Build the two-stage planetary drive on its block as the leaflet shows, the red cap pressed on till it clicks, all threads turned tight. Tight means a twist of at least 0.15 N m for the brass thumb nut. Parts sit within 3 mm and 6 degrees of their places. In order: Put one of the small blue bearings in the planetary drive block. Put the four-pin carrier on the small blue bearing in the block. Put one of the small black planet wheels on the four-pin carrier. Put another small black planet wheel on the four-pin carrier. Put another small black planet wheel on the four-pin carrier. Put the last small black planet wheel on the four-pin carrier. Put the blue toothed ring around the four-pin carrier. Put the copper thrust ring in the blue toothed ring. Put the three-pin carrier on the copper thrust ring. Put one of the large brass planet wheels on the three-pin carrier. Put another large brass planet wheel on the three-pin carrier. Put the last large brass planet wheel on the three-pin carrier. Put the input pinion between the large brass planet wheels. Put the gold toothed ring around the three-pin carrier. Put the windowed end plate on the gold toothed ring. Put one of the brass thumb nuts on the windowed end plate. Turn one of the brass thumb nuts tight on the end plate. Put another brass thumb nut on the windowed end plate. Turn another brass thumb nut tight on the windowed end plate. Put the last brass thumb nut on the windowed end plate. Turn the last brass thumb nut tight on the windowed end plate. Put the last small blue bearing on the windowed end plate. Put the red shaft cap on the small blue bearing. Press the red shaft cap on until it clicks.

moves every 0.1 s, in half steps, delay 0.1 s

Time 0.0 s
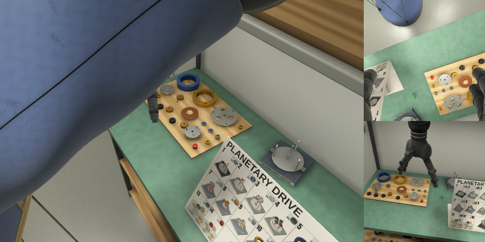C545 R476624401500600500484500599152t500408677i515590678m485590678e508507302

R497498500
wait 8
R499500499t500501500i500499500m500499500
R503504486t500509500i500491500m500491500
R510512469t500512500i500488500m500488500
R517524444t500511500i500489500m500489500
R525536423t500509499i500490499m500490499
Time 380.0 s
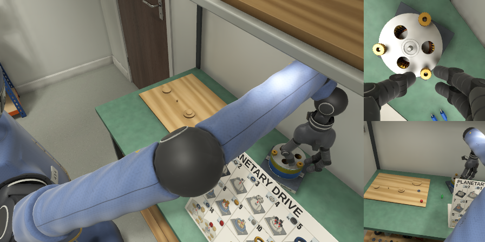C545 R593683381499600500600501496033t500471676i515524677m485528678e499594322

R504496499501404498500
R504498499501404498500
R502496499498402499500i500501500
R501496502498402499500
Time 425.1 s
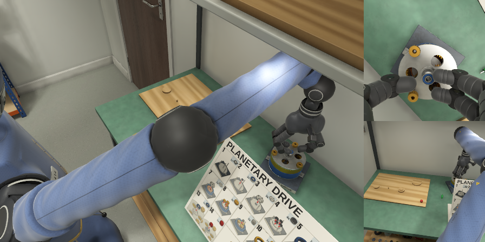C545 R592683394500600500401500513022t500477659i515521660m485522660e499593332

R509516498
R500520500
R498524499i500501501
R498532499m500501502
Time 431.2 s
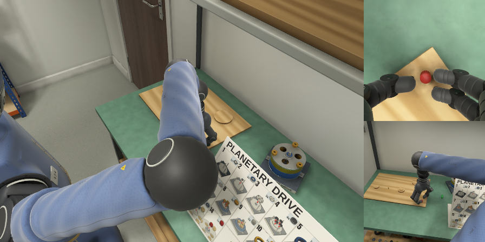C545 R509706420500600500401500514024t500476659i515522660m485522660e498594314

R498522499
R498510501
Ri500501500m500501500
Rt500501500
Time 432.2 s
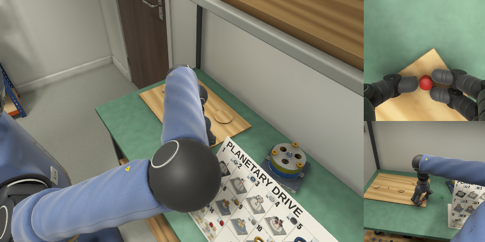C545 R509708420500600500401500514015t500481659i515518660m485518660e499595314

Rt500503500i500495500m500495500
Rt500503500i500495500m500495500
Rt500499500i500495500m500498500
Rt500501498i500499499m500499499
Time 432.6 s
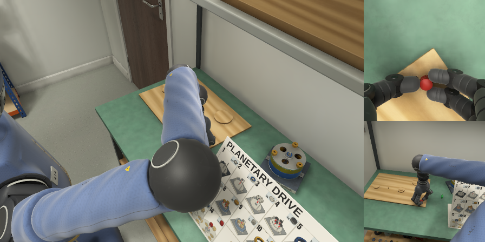C545 R509708420500600500401500514009t500482659i515514661m485514661e499595314

Rt500504497i500498498m500497498
Rt500507496i500497497m500496497
Rt500505498i500497498m500497498
Ri500496498m500496498
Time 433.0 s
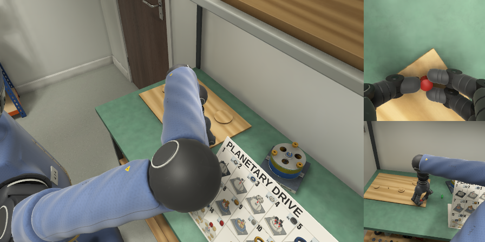C545 R509708420500600500401500514007t500484658i515513659m485514660e499595314

hold
R498494501t500504498m500495498
R498490501
R498482499
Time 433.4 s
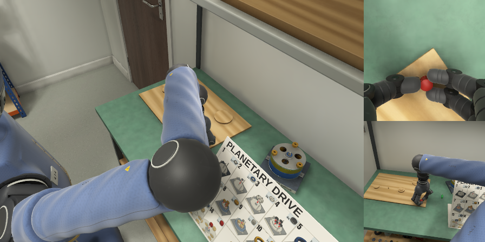C545 R509708420500600500401500514007t500484658i515513659m485513660e498595313

R501476498t500505498
R519466493i500496498
R543460488e488488490
R572460478i500495498e491490489
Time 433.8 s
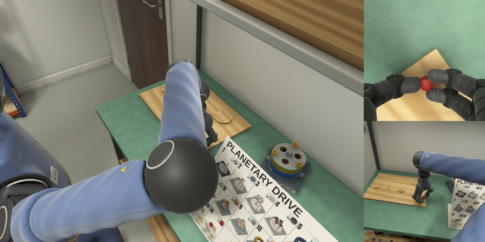C545 R514701418500600500401500514007t500484658i515513659m485513660e496593312

R588464470e495496488
R600468468m500494498e500502492
R600470468m500494497
R600470468t500506497
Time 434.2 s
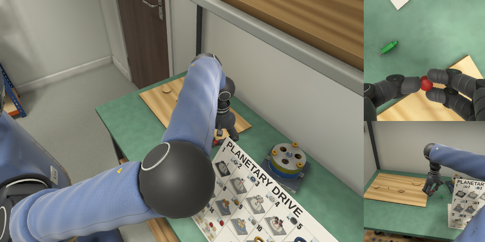C545 R534695412499600501401499514006t500484658i515513660m485513660e496592309

R600468468e500496513
R600468466
R600468468
R600470468
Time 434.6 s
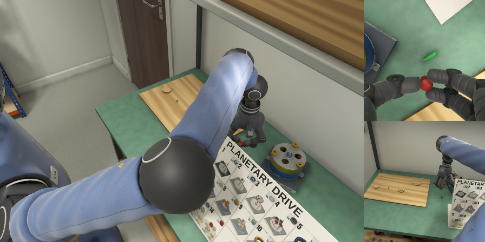C545 R555689405499600501401499514006t500484658i515513660m485513660e496591312

R602470468497498497500
R602468468e506498550
R599468470e507500554
R591470469e510506555
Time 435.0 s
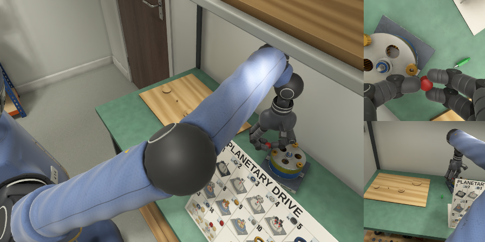C545 R577683398499600500401499513006t500484658i515513660m485513660e497591321

R582478473e515514555
R555496483e516518538
R528512492e514520515
R507514498e509514505
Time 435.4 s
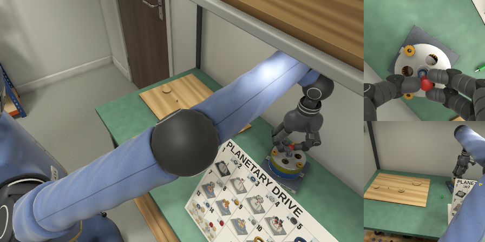C545 R589682394499600500401499513006t500484658i515513660m485513660e499593329

hold
hold
hold
R498504501
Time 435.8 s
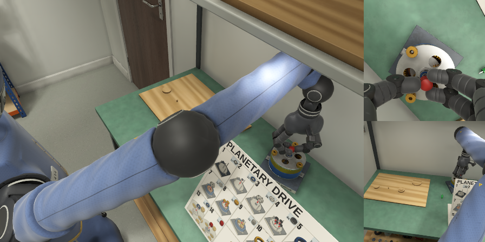C545 R590683394500600500401500513006t500484658i515513660m485513660e499593329

R498508501
hold
R498498501t500505498i500494497
hold
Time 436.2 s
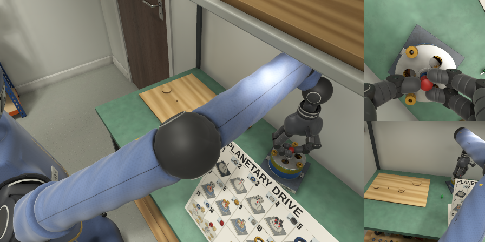C545 R590684394500600500401500513006t500484658i515513660m485513660e499594328

hold
R496502501
R496508501
R498510501
R498508501
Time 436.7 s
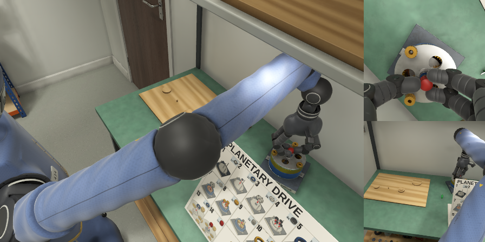C545 R590686394500600500401500513006t500484658i515513660m485513660e500594328

hold
hold
hold
R498500499
R498502499
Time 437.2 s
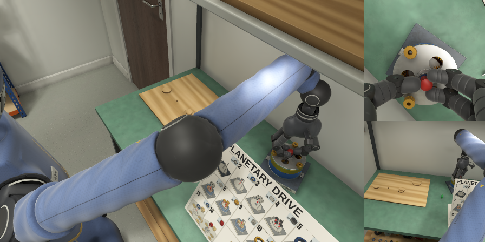C545 R590687394500600500401500513006t500484658i515513660m485513660e500595327

R498502501
hold
hold
hold
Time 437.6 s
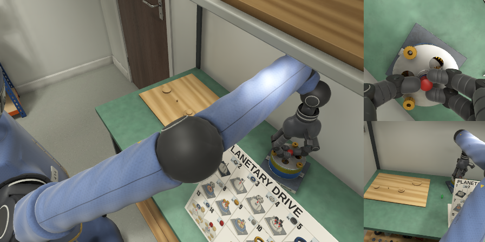C545 R590688394500600500401500513006t500484658i515513660m485513660e501595327

Rt500503499i500497499m500497499
Rt500500501i500499500m500499500
Rt500498500i500502500m500502500
Rt500497500i500503500m500503500
Rt500496499i500505500m500504500
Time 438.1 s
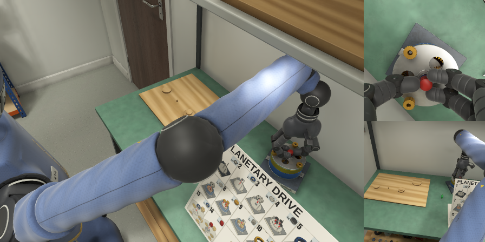C545 R590688394500600500401500513009t500482659i515513660m485514660e501595327

Rt500493500i500509500m500509500
Rt500495500m500507500
Ri500505500
hold
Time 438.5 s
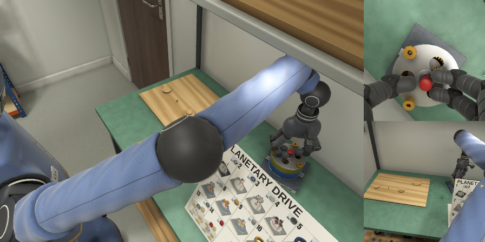C545 R590688395500600500401500513023t500476658i515522660m485521660e501595327

hold
R498490499
R498478499t500501500
R494470500
R487470502
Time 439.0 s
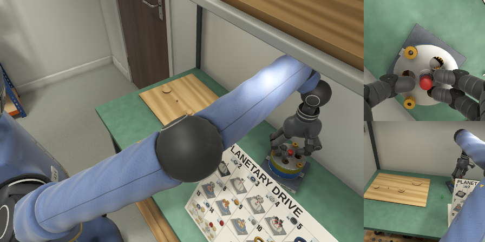C545 R590685394500600500401500513024t500476658i515522660m485522660e500594328

R476480503
R467490505
R469502505
R480512504
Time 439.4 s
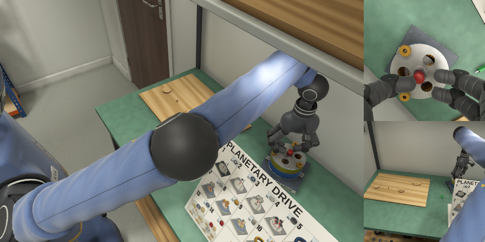C545 R585682395500600500401500513023t500476658i515522660m485522660e498592324

R491520503
R496520501
R496524501
R496528501t500499503
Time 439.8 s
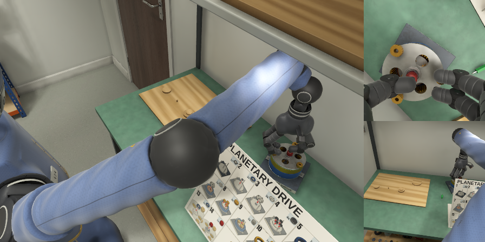C545 R584685395501600500401501513023t500476656i515522660m485522660e499593323

R496530501
Rt500499506
hold
Rt500498508
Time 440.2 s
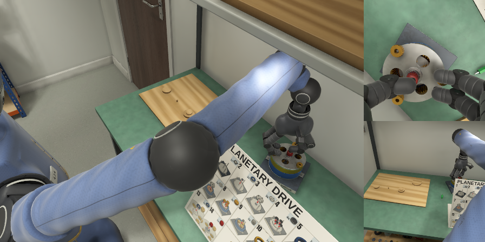C545 R584685395503600500401503513022t500477654i515522660m485522660e499593322

hold
R493528502t500497509
R493532502t500497510
R493534502500500506500
Rt500496511
hold
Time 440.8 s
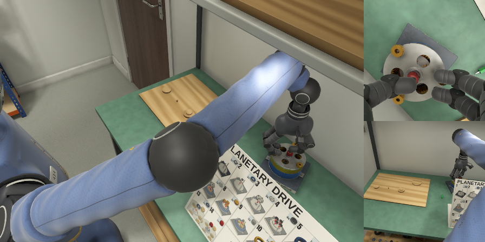C545 R584685395503600500401503514022t500478655i515522660m485522660e499594322

Rt500495511
Rt500494512
R493530502
R493518502t500493512
R494508500
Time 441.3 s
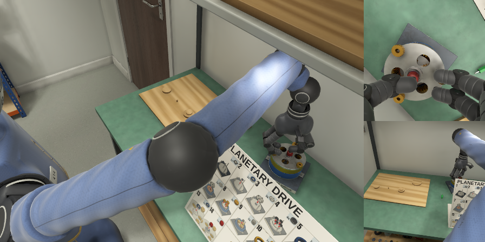C545 R584684395503600500401503514022t500478659i515522660m485522660e499593322

R496496501t500492509e501498517
R504492499
R520494498t500492505
R526502496t500493502
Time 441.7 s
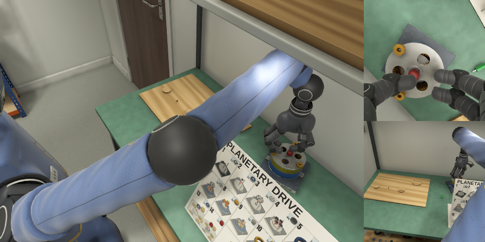C545 R586682395501600500401501513024t500476665i515522660m485522660e498592325

R524512497t500494500
R513518498t500502495
R502518499t500505493
R496514499t500505494
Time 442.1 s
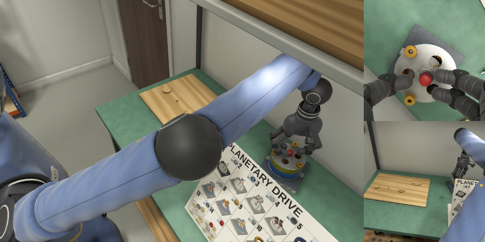C545 R590686394500600500401500513026t500473662i515522660m485522660e500595327

hold
hold
hold
Rt500504500i500495500m500495500
hold
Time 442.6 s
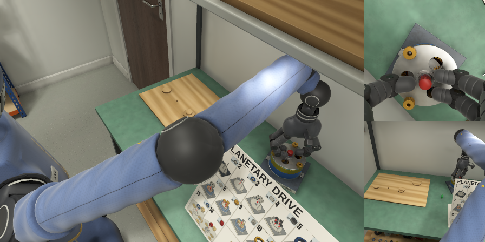C545 R590687394500600500401500513023t500476659i515522660m485522660e501595326

Rt500504500m500495500
Rt500504500i500495500m500495500
Ri500495500m500495500
Rt500504500i500495500m500495500
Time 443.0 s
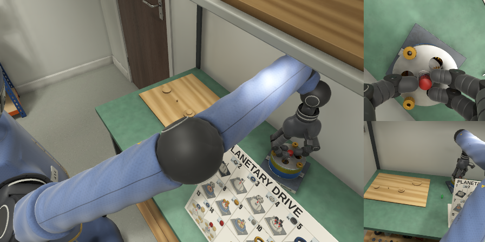C545 R590687394500600500401500513012t500481659i515516660m485515660e501595326

Rt500499499i500495500m500495500
Ri500495500m500500499
R498498501t500501499i500500499m500499499
Rt500504499i500500499m500499499
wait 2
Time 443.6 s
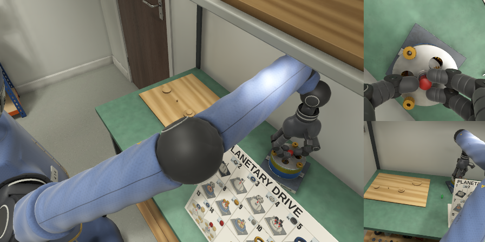C545 R590687394500600500401500513008t500482659i515513660m485514660e501595327

Rt500502499i500498499m500498499
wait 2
R498494501
R498490501
R498488501
R496486501m500497499
hold
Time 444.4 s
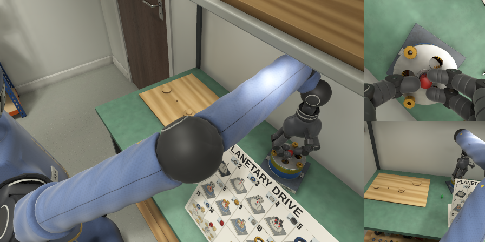C545 R590686394500600500401500513007t500483658i515513660m485513660e500595327

Ri500497499
Rt500501500i500498499m500499500
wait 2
Ri500499500
Rt500499500i500501500m500501500
Rt500497500i500503500m500502500
Rt500496500i500504500m500504500
Rt500495500i500506500m500505500
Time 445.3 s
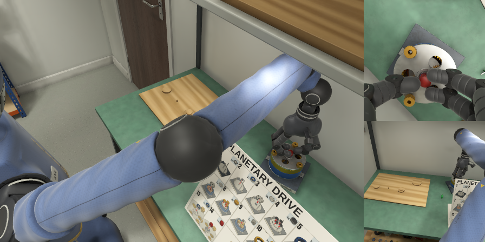C545 R590686394500600500401500513010t500481658i515514659m485512659e500594327

Rt500492500i500510500m500514500
Rt500494500
Rm500508500
Ri500503501m500502501
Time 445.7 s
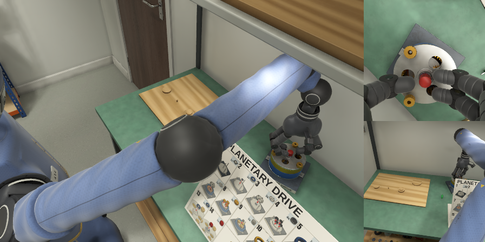C545 R590686394500600500401500513027t500474658i515523659m485525659e500594327

hold
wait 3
R498484501t500493501i500508500m500508500
R498468501t500488505i500514505m500513505
R494452506t500489504
